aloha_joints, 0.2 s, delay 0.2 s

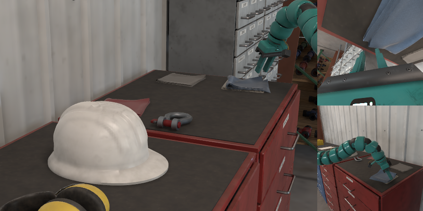R joints 108 27 -5 10 7 -32 -15, 20 -957 53, 9 -43 -90, 98 17 1, 30. Torso joints 872. Camera 1074 579 458, -36 -89 -29, -93 38 1
[1.877, 0.475, -0.091, 0.168, 0.119, -0.554, -0.266, 0.27, 0.872]

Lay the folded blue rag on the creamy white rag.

[1.956, 0.482, -0.112, 0.147, 0.273, -0.539, -0.564, 0.37, 0.872]
